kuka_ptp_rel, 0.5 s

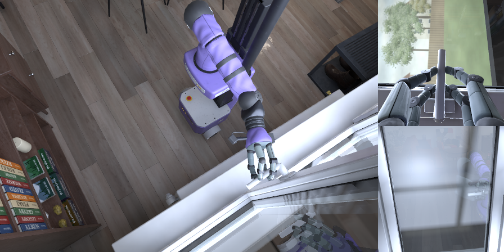R joints -11 29 76 99 -145 34 -63, 353 624 1346, 45 89 1, 5 -1 -100, 10, tips 18 -12 144, 18 14 146, -18 4 143, -18 -6 144. Torso joints 530. Camera 653 566 2098, -24 -24 -94, -85 53 8

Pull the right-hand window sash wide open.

PTP_REL {A1 -0.15, A2 -0.33, A3 -0.35, A4 -0.05, A5 -1.05, A6 0.15, A7 -0.61}
GRIP(0.0)
SET_index({index_x -1.0, index_y 0.4, index_z 1.0})
